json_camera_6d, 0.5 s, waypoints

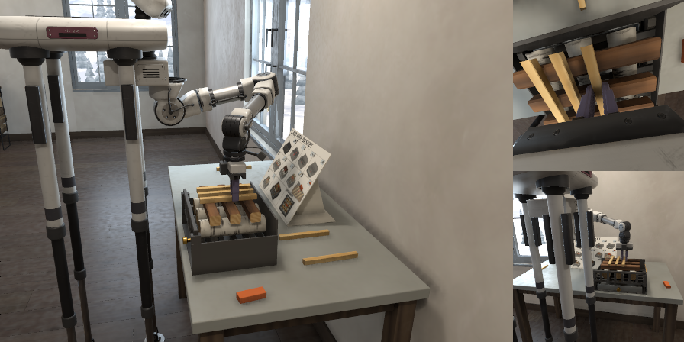R -69 78 1291, -2 95 32, 25 32 -91, 15. Base. Camera 1424, 2 -95 -32
{"arm": {"position": [-0.069, 0.078, 1.291], "rotation": [0.967, -0.065, 0.245, 0.253, 0.318, -0.914], "gripper": 0.015}, "base": [0.000, 0.000, 0.000]}

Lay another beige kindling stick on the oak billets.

{"arm": {"position": [-0.069, 0.078, 1.291], "rotation": [0.967, -0.066, 0.246, 0.254, 0.317, -0.914], "gripper": 0.028}, "base": [0.000, 0.000, 0.000]}
